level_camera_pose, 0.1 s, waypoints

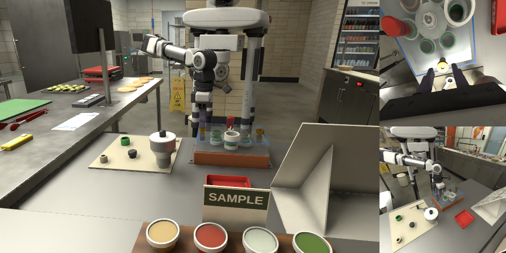R 52 294 816, 0 100 0, -14 0 -99, 43. Base. Camera 418, 0 36 93, 100 -1 0
R513574454500600500486500401043 B500500500

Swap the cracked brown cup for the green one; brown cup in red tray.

R513576454500600500486500401043
